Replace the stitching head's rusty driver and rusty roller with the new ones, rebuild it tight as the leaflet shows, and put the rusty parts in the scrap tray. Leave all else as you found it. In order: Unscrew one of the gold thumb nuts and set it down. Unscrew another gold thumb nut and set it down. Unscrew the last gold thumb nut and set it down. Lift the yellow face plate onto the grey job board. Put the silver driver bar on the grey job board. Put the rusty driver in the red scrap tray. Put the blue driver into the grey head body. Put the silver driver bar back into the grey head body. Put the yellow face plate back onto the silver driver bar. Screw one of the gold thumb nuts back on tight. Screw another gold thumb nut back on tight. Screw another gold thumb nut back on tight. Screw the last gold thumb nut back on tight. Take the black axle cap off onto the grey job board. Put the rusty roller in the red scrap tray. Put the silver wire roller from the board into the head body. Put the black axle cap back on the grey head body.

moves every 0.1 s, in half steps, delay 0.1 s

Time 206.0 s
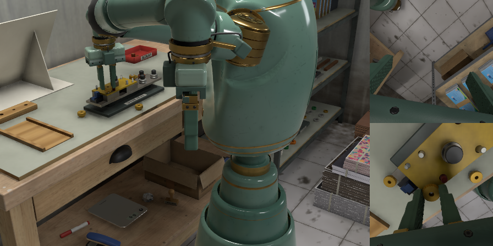C526 R439637596500600500597500525023e460578666 L501593436499600501499501400110e462555494

R499504503500606500500
R499504503500600500500
R499504503500562500500
R499504503500524500500
hold
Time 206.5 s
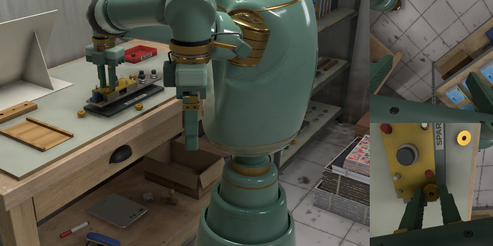C526 R439637596500600500588500452023e460583666 L502593436499600501499501400110e462555494

hold
R499504503500500500514
R499504503500500500510
hold
hold
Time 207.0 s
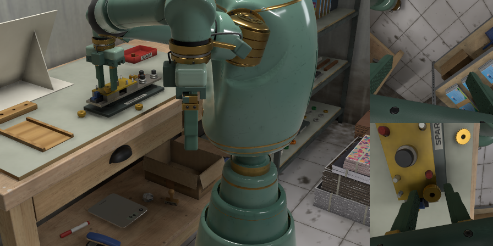C526 R439638596500600500587500451033e460583666 L501593437499600501499501400110e462555494

R502498499500492500500
R502498499500454500500
R502496499500412500500
R502496499500394500500
R500498500500390500500
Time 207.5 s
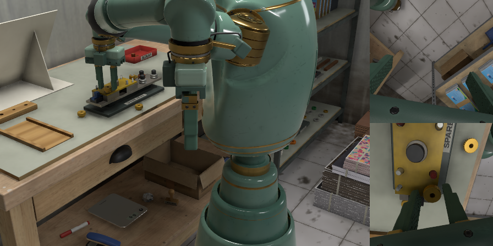C526 R439637596500600500600500493033e460579666 L501593437499600501499501400110e462555494

R501498502500390500500
R501498502498388501500
R500498500498388501500
R500498500500390500500
R502500499501388502500
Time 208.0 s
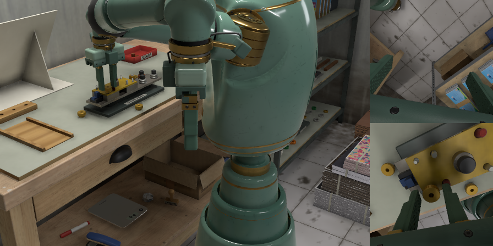C526 R439637596500600500557500582033e460572665 L501593437499600501499501400110e462555494

R502500499500388500500
R500498500500390500500
R500498500500392500500
R501500502500390500500
R501498502500390500500
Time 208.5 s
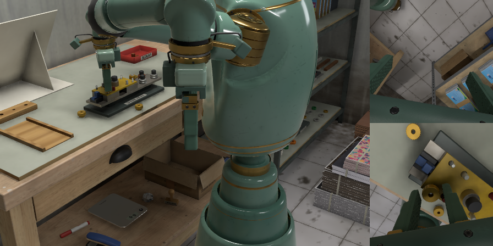C526 R439637596500600500457500590033e460567664 L501593437499600501499501400110e462555494

R502498499498390501500
R502500499498388501500
R502500499500390500500
R500498500500390500500
R500498500500388500500
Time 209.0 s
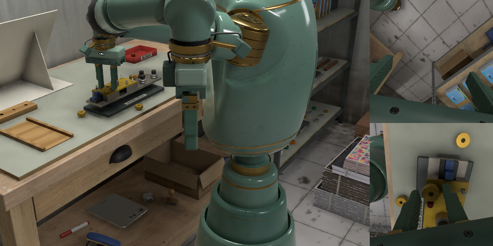C526 R439637596500600500400500509033e460562663 L501593437499600501499501400110e462555494

R501500502500390500500
R502498499500390500500
R500498500501390502500
R500500500500390500500
R500498500500388500500
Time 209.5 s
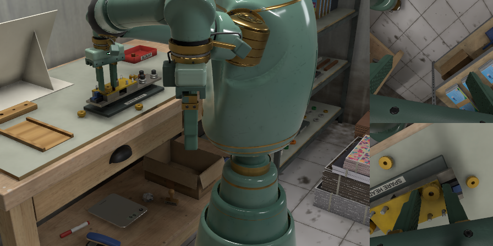C526 R439637596500600500441500419033e461559662 L501593436499600501499501400110e462555494

R501498502500388500500
R503500501500390500500
R502500499500388500500
R502498499500396500480
R500498500500436500500
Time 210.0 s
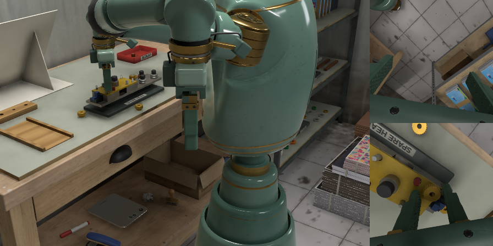C526 R439637596500600500540500408033e461556661 L501593437499600501499501400110e462555494

R500500500501476502500
hold
R501500502500508500500
R501500502500548500500
R501500502500588500500
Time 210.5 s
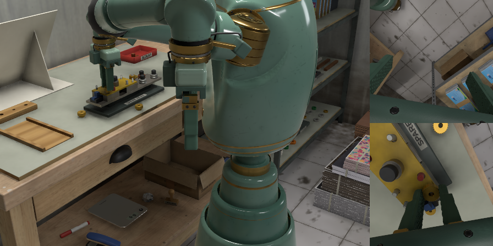C526 R439637596500600500552500415023e461556661 L501593436499600501499501400110e462555494

R501500502500608500500
R501500502499610498500
R501500502499610498500
R501500502500610500500
R501500502500612500500
